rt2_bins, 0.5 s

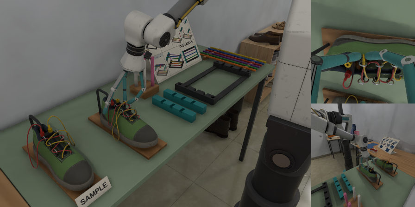R 552 -72 924, 21 7 -98, -86 49 -15, 73, tips 0 -11 200, 10 5 199, -93 53 196. Camera -10 487 1419, 51 -67 -54, -80 -61 1

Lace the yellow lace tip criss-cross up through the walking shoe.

0 128 128 128 128 128 128 153 128 129 128 126 127 128 128 128 128
